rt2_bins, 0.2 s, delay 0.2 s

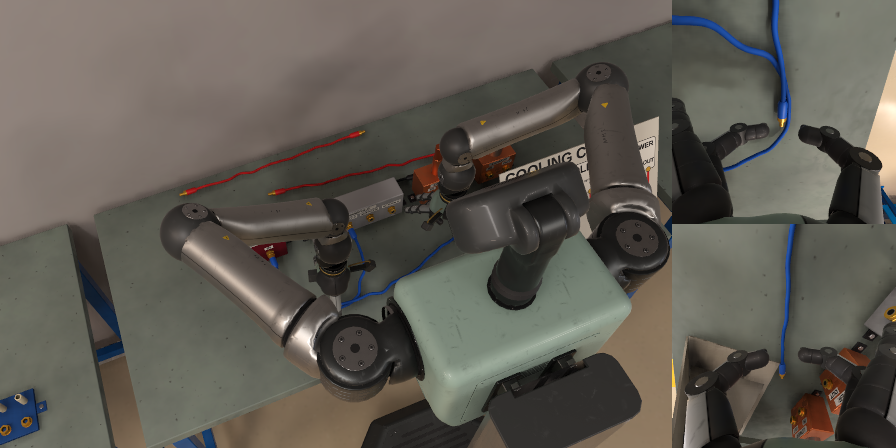R 430 -149 92, 2 -5 -100, 89 46 0, 30, tips 0 -25 129, 23 103 129, 0 22 130, -23 103 129. L 381 170 60, 1 5 -100, -98 22 0, 30, tips 0 25 129, 23 -103 129, 0 -23 131, -23 -102 129. Base. Camera -241 353 1372, 52 -17 -84, -37 -93 -4

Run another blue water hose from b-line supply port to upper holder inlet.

0 128 128 127 128 128 127 196 128 128 128 128 128 128 128 128 128 128 128 128 128 128 128 128 128 129 195 128 128 128 128 128 128 128 128 128 128 128 128 128 128 128
